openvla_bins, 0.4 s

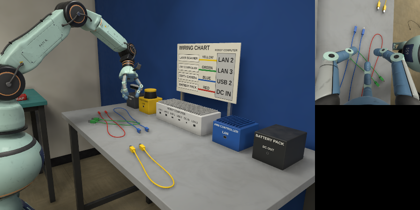R -138 -49 1143, 9 93 -35, -98 1 -21, 43, tips 0 -36 147, 22 13 147, -22 13 147. Base. Camera 381, 0 -97 -24

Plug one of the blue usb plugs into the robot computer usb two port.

170 176 129 95 66 151 25 128 138 126 119 122 123 137 122 123 128 128 128
